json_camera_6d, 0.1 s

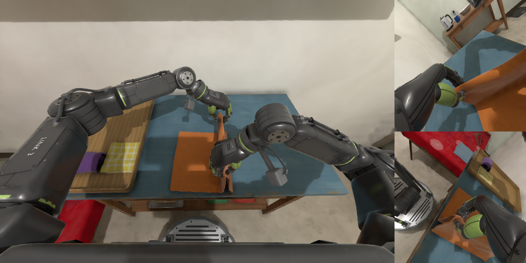R 89 125 454, 18 61 77, -98 9 16, 3, tips 16 42 122, 24 61 125, 6 59 124, -10 43 56, -22 42 51. L 94 -49 591, 18 61 77, -98 10 16, 3, tips 17 -42 122, 23 -61 125, 7 -59 125, -10 -43 56, -22 -42 51. Base. Head 0 51. Camera 1322, 0 -62 -78
{"right": {"position": [0.089, 0.125, 0.454], "rotation": [-0.022, 0.784, -0.620, -0.983, 0.095, 0.155], "gripper": 0.003, "thumb": [0.016, 0.042, 0.122], "index": [0.024, 0.061, 0.125], "middle": [0.006, 0.059, 0.124], "ring": [-0.010, 0.043, 0.056], "little": [-0.022, 0.042, 0.051]}, "left": {"position": [0.094, -0.049, 0.591], "rotation": [-0.020, 0.789, -0.614, -0.983, 0.098, 0.157], "gripper": 0.003, "thumb": [0.017, -0.042, 0.122], "index": [0.023, -0.061, 0.125], "middle": [0.007, -0.059, 0.125], "ring": [-0.010, -0.043, 0.056], "little": [-0.022, -0.042, 0.051]}, "base": [0.000, 0.000, 0.000], "head": [0.002, 0.899]}

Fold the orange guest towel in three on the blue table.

{"right": {"position": [0.066, 0.122, 0.453], "rotation": [-0.021, 0.784, -0.620, -0.974, 0.125, 0.191], "gripper": 0.000, "thumb": [0.017, 0.054, 0.118], "index": [0.023, 0.053, 0.122], "middle": [0.006, 0.053, 0.121], "ring": [-0.010, 0.043, 0.056], "little": [-0.021, 0.041, 0.052]}, "left": {"position": [0.072, -0.052, 0.589], "rotation": [-0.024, 0.789, -0.615, -0.973, 0.124, 0.197], "gripper": 0.000, "thumb": [0.017, -0.054, 0.117], "index": [0.022, -0.051, 0.122], "middle": [0.006, -0.052, 0.121], "ring": [-0.010, -0.043, 0.055], "little": [-0.021, -0.041, 0.051]}, "base": [0.000, 0.000, 0.000], "head": [0.002, 0.897]}
